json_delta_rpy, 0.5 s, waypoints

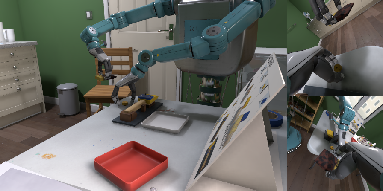R 504 -313 852, 0 0 -100, 17 98 0, 51, tips 15 12 124, 21 78 126, 4 78 125. L 519 -153 758, 0 0 -100, -71 70 0, 44, tips 16 -17 125, 21 -76 126, 4 -76 125. Base. Camera 1188 586 1098, -70 -65 -30, -68 73 -2

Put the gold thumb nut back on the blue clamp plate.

{"right": {"position": {"x": -0.2, "y": -0.1, "z": -0.1}, "grip": 0.37, "thumb": {"thumb_x": 0.5, "thumb_y": 19.9, "thumb_z": -3.0}, "index": {"index_x": 0.4, "index_y": -10.7, "index_z": -1.6}, "middle": {"middle_x": 0.3, "middle_y": -8.0, "middle_z": -1.9}}, "left": {"position": {"x": 0.7, "y": 0.8, "z": -1.5}, "rotation": {"roll": 0.0, "pitch": -0.1, "yaw": 0.0}, "grip": 0.20, "thumb": {"thumb_x": 0.0, "thumb_y": -12.0, "thumb_z": 0.0}, "index": {"index_x": 0.0, "index_y": 12.9, "index_z": 0.0}, "middle": {"middle_x": 0.0, "middle_y": 12.8, "middle_z": 0.0}}}
